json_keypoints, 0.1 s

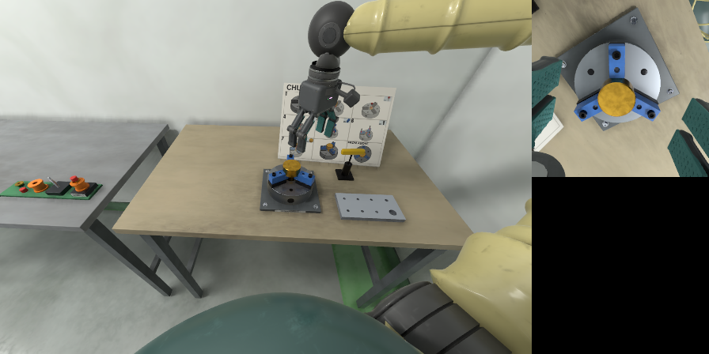R 500 -302 239, 1 0 -100, -33 94 0, 100. Base. Head -21 44. Camera 127 -30 523, 67 -26 -69, -36 -93 0
{"arm": {"points": [499.2, -302.2, 358.8, 520.0, -358.3, 238.9, 480.6, -245.4, 238.8]}, "base": [0.0, 0.0, 0.000], "head": [-0.363, 0.765]}

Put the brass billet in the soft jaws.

{"arm": {"points": [498.2, -303.0, 360.1, 518.2, -359.3, 240.0, 478.8, -246.4, 240.1]}, "head": [-0.361, 0.765]}
